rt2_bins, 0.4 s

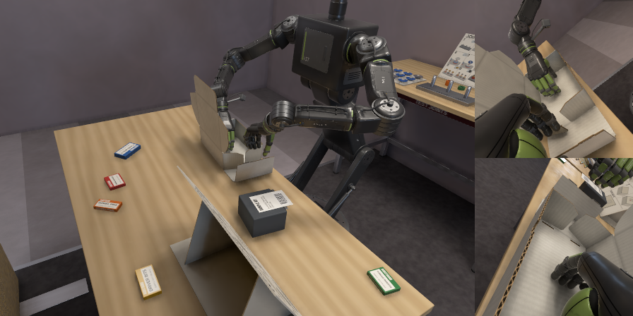R 440 -91 17, 2 1 -100, 24 97 1, 70, tips 15 3 124, 21 88 125, 4 88 125, -13 90 122, -28 91 108. L 453 178 133, 0 -8 -100, 3 100 -8, 34, tips 15 -22 124, 21 -71 125, 4 -72 126, -12 -72 122, -27 -74 109. Base. Camera 1045 998 729, -44 -72 -53, -87 50 3

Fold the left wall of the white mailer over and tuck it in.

0 128 128 128 128 128 128 75 128 128 128 128 128 128 128 128 128 128 128 128 128 128 128 128 132 127 132 128 127 164 128 128 128 128 128 128 128 128 128 128 128 128 128 128 128 128 128 128
